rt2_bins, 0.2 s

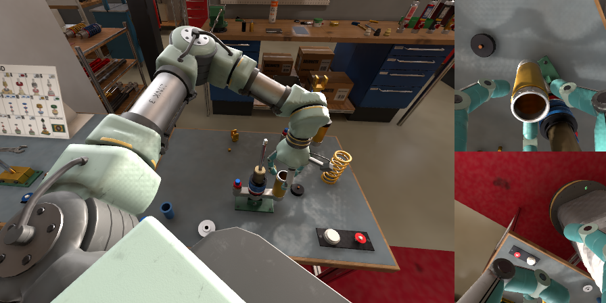R 336 -382 1129, 0 0 -100, -58 82 0, 71, tips 0 29 103, 44 25 147, -44 26 146. L 474 121 891, -2 0 -100, -88 -47 2, 52, tips 0 34 147, 29 -17 146, -29 -17 146. Base. Head 38 46. Camera 89 48 1370, 55 42 -72, 61 -79 0

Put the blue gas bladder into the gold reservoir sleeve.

0 128 128 128 128 128 128 127 128 128 128 128 128 128 128 128 128 128 128 146 128 128 128 163 128 128 128 128 128 128 128 128 128 128 128 128 128 128
